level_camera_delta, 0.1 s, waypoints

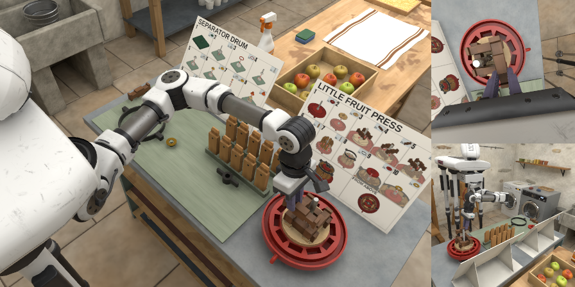R 214 746 451, 16 98 -16, -71 0 -71, 19. Base. Camera 931, 1 75 66, 100 -2 0

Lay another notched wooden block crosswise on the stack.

R516521498500501499481
